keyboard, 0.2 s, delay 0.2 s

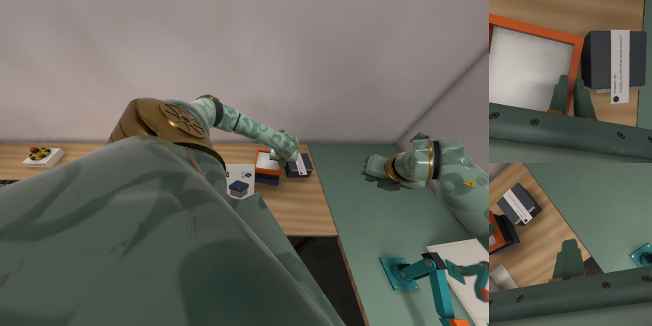R 385 413 278, 19 89 41, 91 0 -42, 0. L 178 602 500, 14 91 39, 98 -6 -21, 11. Base. Head 63 51. Camera 1527, 0 78 63, 100 0 0

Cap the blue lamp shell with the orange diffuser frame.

L> f7 x11
